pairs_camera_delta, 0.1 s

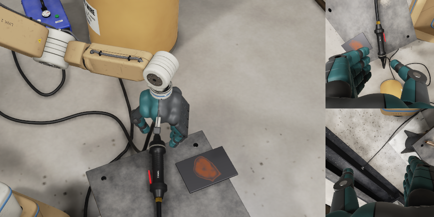R -117 577 934, -1 58 81, 38 -75 54, 156, tips 0 -96 181, 43 93 184, 14 93 184, -14 93 184, -43 93 184. L -6 59 1341, -1 58 81, -100 -7 4, 60, tips 0 46 180, 43 -40 183, 14 -40 183, -14 -40 183, -43 -40 183. Camera 1923, 1 -58 -81

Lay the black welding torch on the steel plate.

R: position x=+0 y=+0 z=+0 rotation rx=+0.0 ry=+0.1 rz=-0.1 | L: position x=+0 y=+0 z=+0 grip=+1 thumb thumb_x=+0 thumb_y=-1 thumb_z=+0 index index_x=+0 index_y=-1 index_z=-1 middle middle_x=+0 middle_y=-1 middle_z=-1 ring ring_x=+0 ring_y=-1 ring_z=-1 little little_x=+0 little_y=-1 little_z=-1
